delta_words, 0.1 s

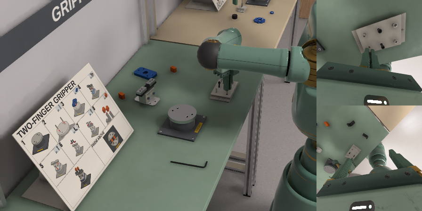R 310 752 1766, 0 100 -1, 85 0 52, 110. L 214 1023 1543, 0 100 0, 80 0 60, 5. Base. Camera 1923, -3 58 81, 100 6 0

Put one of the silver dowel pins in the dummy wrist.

R right 0 L left 15 up 22 near 18 tipaway 0 close 4 B500500500
